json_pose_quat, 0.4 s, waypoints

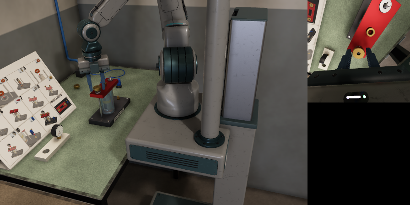R 393 -30 167, 1 1 -100, -83 -56 -1, 37. Base. Camera -163 836 671, 30 -81 -50, -95 -32 -5
{"arm": {"position": [0.393, -0.030, 0.167], "rotation": [0.005, -0.882, 0.471, -0.001], "gripper": 0.037}, "base": [0.000, 0.000, 0.000]}

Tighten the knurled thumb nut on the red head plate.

{"arm": {"position": [0.393, -0.030, 0.166], "rotation": [0.007, -1.000, 0.019, -0.003]}}
